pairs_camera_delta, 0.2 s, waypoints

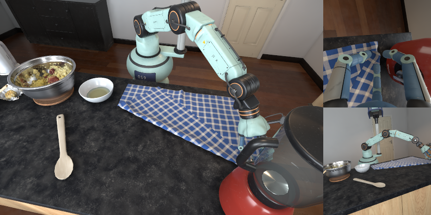R 342 167 559, 32 93 16, -73 35 -58, 32, tips 0 -24 147, 21 12 147, -22 12 147. Camera 570, 3 -69 -72

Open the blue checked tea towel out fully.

position x=-22 y=-49 z=+3 rotation rx=+3.0 ry=-2.8 rz=+0.7 grip=+1 thumb thumb_x=+0 thumb_y=+0 thumb_z=+0 index index_x=+1 index_y=+0 index_z=+0 middle middle_x=+1 middle_y=+0 middle_z=+0
